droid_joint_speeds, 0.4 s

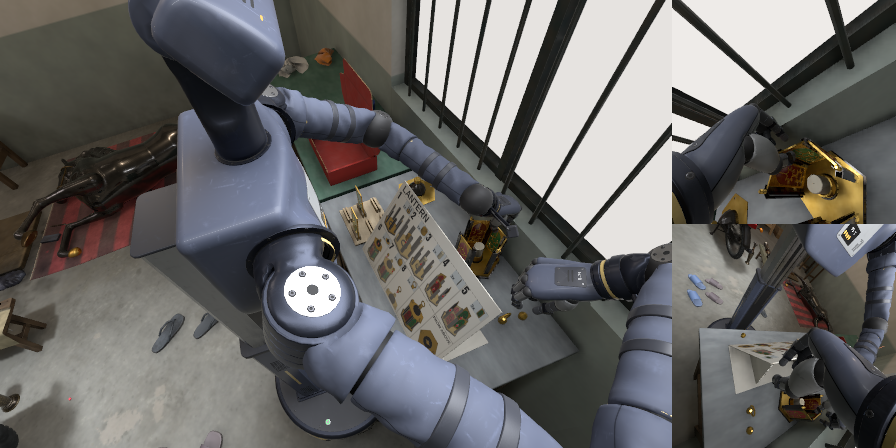R joints 73 54 -77 91 120 -98 -104, 440 -246 1124, -2 7 -100, -79 61 6, 7, tips 15 31 125, 16 62 125, 6 43 74, -10 40 66, -21 39 60. L joints 57 13 -86 76 15 -72 85, 612 20 948, 10 3 -99, -98 -16 -10, 8, tips 15 -30 125, 15 -63 126, 6 -42 72, -10 -41 64, -22 -39 58. Torso joints 875. Base. Camera 107 -386 1733, 7 60 -79, 95 -29 -14

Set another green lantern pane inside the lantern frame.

[0.00, 0.00, 0.00, 0.01, 0.00, 0.00, 0.01, 0.93, 0.000, 0.000, 0.000, 0.000, 0.000, 0.000, 0.000, 0.000, 0.000, 0.000, 0.000, 0.000, 0.000, 0.000, 0.000, 0.03, 0.55, -0.02, 0.50, 0.15, 0.42, -0.44, 0.89, 0.000, 0.000, 0.000, 0.000, 0.000, 0.000, 0.000, -0.003, 0.005, 0.000, 0.003, 0.004, 0.000, 0.000, 0.000, 0.000, 0.000, 0.000, 0.000]
